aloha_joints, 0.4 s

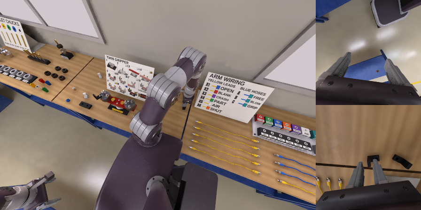R joints 110 39 33 89 2 20 52, -67 -550 95, 2 1 -100, 27 -96 -1, 26. L joints 1 18 36 103 0 23 56, 396 194 183, 0 0 -100, -84 54 0, 89. Torso joints 851. Base. Head -69 61. Camera -37 -64 859, 17 -46 -87, -93 -36 0
[0.022, 0.312, 0.632, 1.790, 0.003, 0.406, 0.979, 0.95, 1.917, 0.687, 0.571, 1.545, 0.038, 0.357, 0.914, 0.28, 0.851, 0.000, 0.000, 0.000, -1.207, 1.058]

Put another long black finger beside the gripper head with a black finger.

[0.022, 0.311, 0.633, 1.791, 0.001, 0.405, 0.981, 0.95, 1.945, 0.764, 0.571, 1.481, 0.014, 0.327, 0.964, 0.28, 0.851, 0.000, 0.000, 0.000, -1.206, 1.058]
